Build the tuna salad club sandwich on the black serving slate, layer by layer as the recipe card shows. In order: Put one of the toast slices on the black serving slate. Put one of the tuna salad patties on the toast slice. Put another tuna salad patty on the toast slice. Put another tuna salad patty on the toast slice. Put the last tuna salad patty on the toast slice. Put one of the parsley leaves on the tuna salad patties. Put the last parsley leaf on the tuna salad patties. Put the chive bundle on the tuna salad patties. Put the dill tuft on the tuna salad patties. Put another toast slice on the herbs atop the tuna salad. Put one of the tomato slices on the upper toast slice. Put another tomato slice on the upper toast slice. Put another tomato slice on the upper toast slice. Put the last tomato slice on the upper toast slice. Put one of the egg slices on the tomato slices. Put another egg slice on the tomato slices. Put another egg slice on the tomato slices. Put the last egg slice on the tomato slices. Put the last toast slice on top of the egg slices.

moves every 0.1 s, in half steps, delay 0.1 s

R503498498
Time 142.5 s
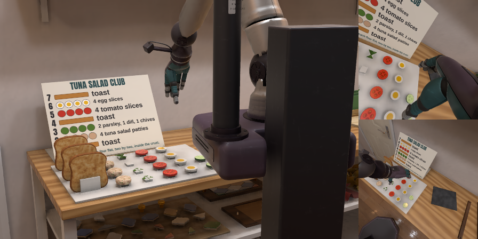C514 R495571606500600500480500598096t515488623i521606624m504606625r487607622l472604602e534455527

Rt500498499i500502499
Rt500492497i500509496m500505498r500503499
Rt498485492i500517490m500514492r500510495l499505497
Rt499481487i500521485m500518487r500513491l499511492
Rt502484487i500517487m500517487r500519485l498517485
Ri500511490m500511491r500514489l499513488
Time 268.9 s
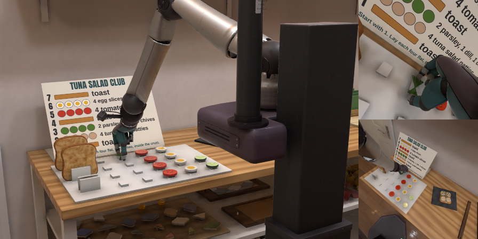C514 R448626627500600500456500590023t515519624i515572625m507543568r491540561l479540555e498497578

hold
Rt500512498m500500497r499501497l500501498
hold
hold
R507474503m500501498r500501499l500501499
R517452508500502500500
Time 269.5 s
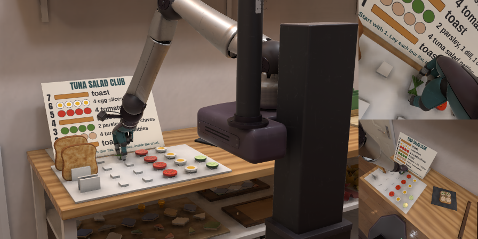C514 R448626627500600500456500590023t515520624i515572625m507543565r490541557l479541552e498497578

R546440526500504500500
R578446544500508500500m500501499r500501499
R605460561500510500500
R616472568498510501500
R619480566498510501500
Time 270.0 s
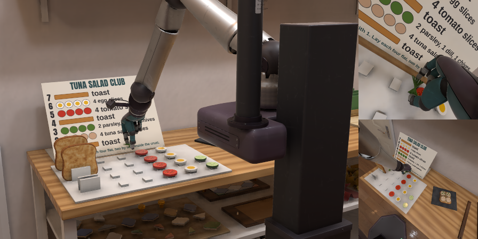C514 R458617634500600501460499591024t515520624i515572625m507545563r490542556l478542551e505489579

R619484566500512500500
R623488568500512500500e589490551
R624490570500512500500e592494552
R626492573500510500500
R625494571500510500500
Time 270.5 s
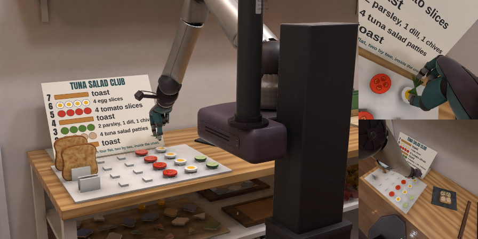C514 R482614648500600500467500594024t514520624i515572625m507545562r490542556l478542551e522485589

R624496570500510500500
R621498569500512500500
R620496567500512500500
R619492566500512500500
R621490569500512500500
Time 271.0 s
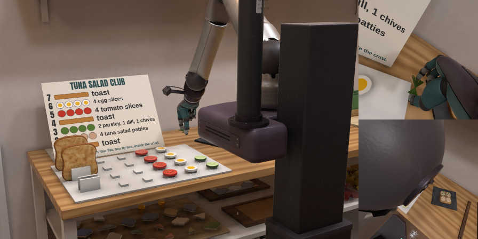C514 R509613664500600500475500597024t514520624i515572625m507545562r490542556l478542551e542486598

R624488570500512500500
R625484571500510500500
R626482569500510500500
R624482565503510501500
R622488562502512499500
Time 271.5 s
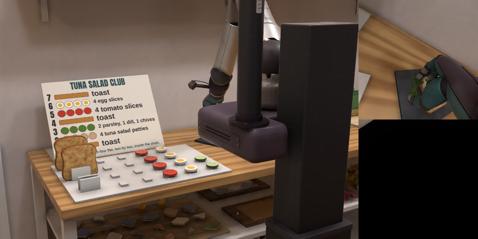C514 R535611678500600499483501598024t514520624i515572625m507545562r490542556l478542551e555488601

R619496561502512499500
R613502560500510500500
R596514550500508500500
R573520535501506502500
R542518519
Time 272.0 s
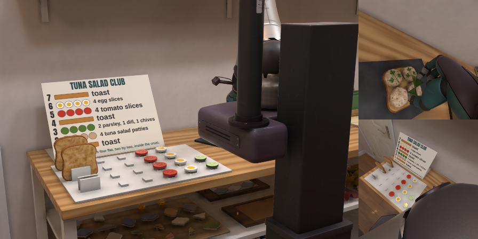C514 R558611690500600500490500599024t514520624i515572625m507545562r490542556l478542551e564494604

hold
R505500501502502499500
hold
hold
hold
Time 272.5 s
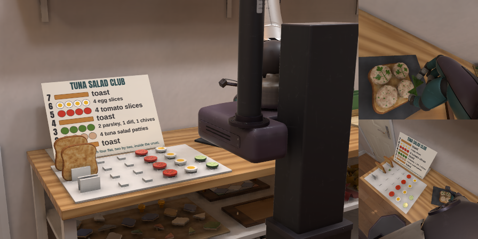C514 R561613692500600500491500600024t514520624i515572625m507545562r490542556l478542551e566496605

R496512498
R493526497
R492534498
R495530499
R496518498500498500500
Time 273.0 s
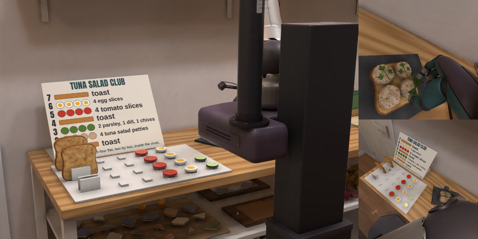C514 R560616692500600500491500600024t514520624i515572625m507545562r490542556l478542551e566498606

hold
hold
R499498498
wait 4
R498498497
hold
hold
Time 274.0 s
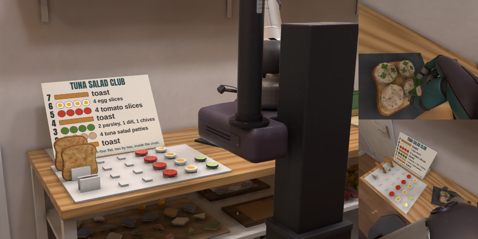C514 R560619692500600500491500600024t514520624i515572625m507545562r490542556l478542551e567500607

R499498498
R499498498
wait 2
Rt501506499i501494499
R502498499500502500500t500501500i500499500
R502496499t500498500i500502500
R503488501t500496500i500504500
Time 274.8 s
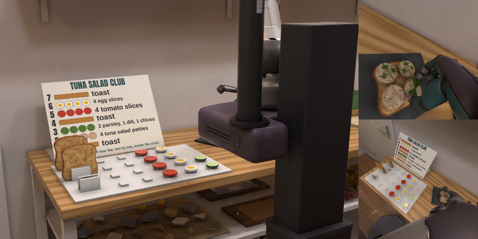C514 R560619692500600500491500600026t515518624i515573625m507545562r490542556l478542551e566500607

R501472502t500495500i500506500m500499503r500499502l500499501
R503456501t500497500m500499506r500497503l500499504e478472487
R501442497r500499506l500499503e476464484
R502438496m500500506r500500504l501498503e477460481
R501452495m500500506r500499503l501498503e483470484
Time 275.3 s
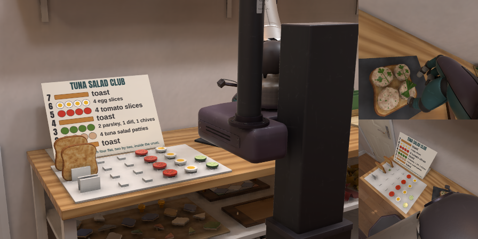C514 R560612693500600500491500600032t514514624i515579625m507544568r490540561l478540555e564496605

Rr500500502l501499503e490484492
Rr500500502
Rr500500502l500500502
Rr500500502
hold
Ri500502500
Rt501494501i500508501
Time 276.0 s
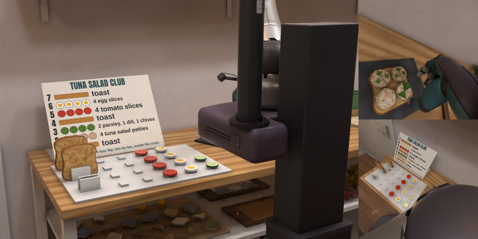C514 R560607692500600500491500600033t514514624i515579625m507544574r490540565l479538559e562492603

Rt500485501i500517501m500500501
Rt500478499i500522498
Rt500481498i500517497
Ri501509498r500500501
hold
